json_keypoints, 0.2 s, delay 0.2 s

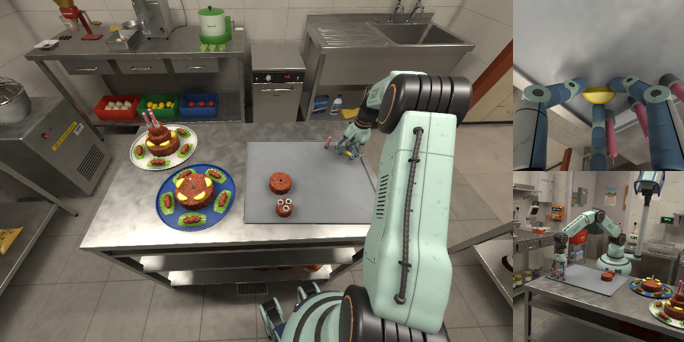R 469 -378 882, 0 0 -100, 100 1 0, 34, tips 0 -25 147, 22 13 147, -21 13 147. Base. Head -20 52. Camera 45 185 1497, 59 -21 -78, -34 -94 0
{"arm": {"points": [469.0, -377.6, 1001.7, 441.6, -378.0, 881.8, 495.7, -377.5, 881.6], "thumb": [0.0, -25.2, 146.8], "index": [21.6, 12.6, 146.8], "middle": [-21.5, 12.7, 146.8]}, "base": [0.0, 0.0, 0.000], "head": [-0.342, 0.899]}

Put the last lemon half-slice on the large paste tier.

{"arm": {"points": [469.0, -377.6, 1001.7, 447.4, -378.0, 881.8, 489.8, -377.5, 881.7], "thumb": [0.0, -21.0, 146.1], "index": [14.2, 7.8, 146.1], "middle": [-19.5, 11.5, 146.2]}, "base": [0.0, 0.2, 0.000]}
